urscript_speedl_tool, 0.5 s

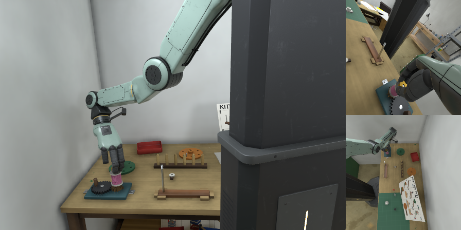R -234 449 851, 0 100 0, 42 0 -91, 15, tips 24 41 148, 31 72 149, 8 78 150, -14 51 67. Base. Camera 1321, -1 29 96, 100 5 0

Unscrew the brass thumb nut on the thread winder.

speedl(in_tool([0.000, 0.000, -0.001, 0.00, 0.00, -0.01]), a=5)
rq_move(219)
set_thumb([0.013, -0.045, 0.017])
set_index([0.004, 0.021, 0.006])
set_middle([0.000, 0.030, 0.011])
set_ring([0.000, 0.000, 0.000])
set_base([0.000, 0.000, 0.000])
